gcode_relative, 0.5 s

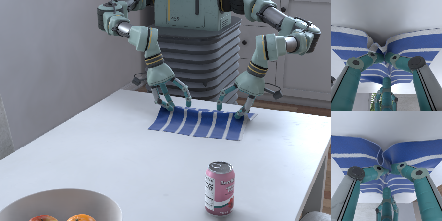R 564 141 40, -3 34 -94, -90 39 18, 34, tips 0 -4 144, 6 9 145, -52 30 146. L 545 360 41, 3 -34 -94, 82 55 -17, 34, tips 0 4 144, 6 -9 146, -52 -30 146. Camera 2134 827 657, -86 -39 -34, -41 91 -1

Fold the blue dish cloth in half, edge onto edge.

T1 G91 G1 X6.9 Y-5.8 Z67.3 A0.0 B0.0 C-0.8 S18.6
T2 G91 G1 X10.5 Y-5.1 Z68.1 A-0.1 B0.0 C-1.1 S18.8
